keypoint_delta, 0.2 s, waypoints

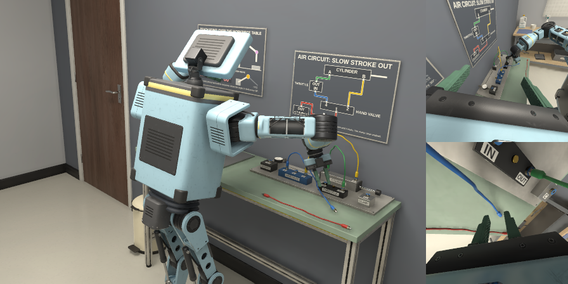R 511 718 1671, 29 89 -34, 95 -30 4, 30. L 65 313 2085, 87 32 -38, -47 26 -85, 110. Base. Camera 812, 1 31 95, 100 -2 0

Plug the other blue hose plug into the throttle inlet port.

R528522486480474445479499473 L500500500501502501500499500 B499500500
